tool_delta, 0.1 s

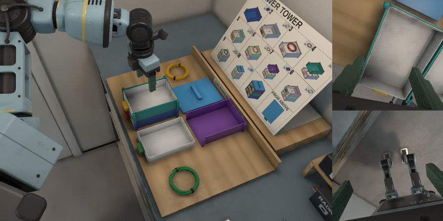R -100 456 24, 0 100 0, -25 0 -97, 110. L -64 658 652, 3 100 2, 54 1 -84, 68. Camera 1644, 0 78 63, 100 0 0

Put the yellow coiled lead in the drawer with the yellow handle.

R501499500 L550476503501504473538
